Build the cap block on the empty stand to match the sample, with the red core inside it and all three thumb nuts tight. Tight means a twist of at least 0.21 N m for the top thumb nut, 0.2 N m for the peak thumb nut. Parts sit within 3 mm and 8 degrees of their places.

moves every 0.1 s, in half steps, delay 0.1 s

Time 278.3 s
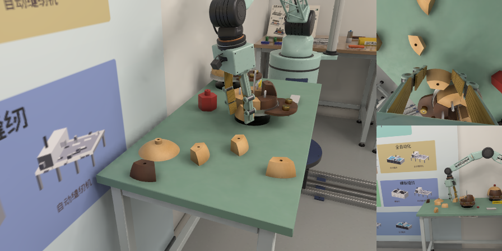C525 R542600502517598508455501589081e584476588

R505408534502526501500
R506422545502534501500
R505432555502544501500
R505440561502550501500
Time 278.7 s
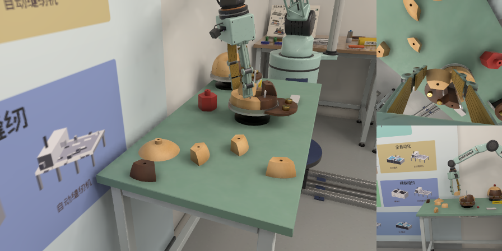C525 R543581510516599503477500597081e588458599

R506446563502550501500
R508448563503550500500
R507448565501552498500
R507452565501552498500
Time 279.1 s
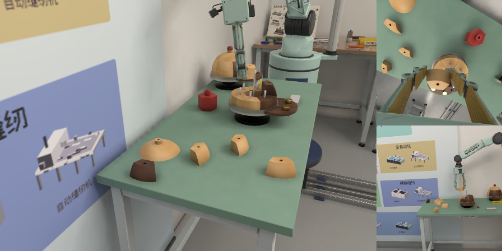C525 R545569524514599497517501599081e593441615

R507468565500552497500
R507490565501552496500
R507516565501552496500
R507540562501550496500
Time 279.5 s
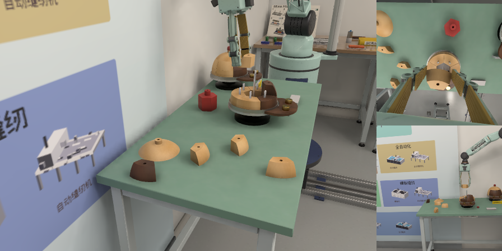C525 R546564539513599489555502583081e598428630

R505556555501544496500
R506560548500536494500
R504550532500524497500
R501534520500514500500
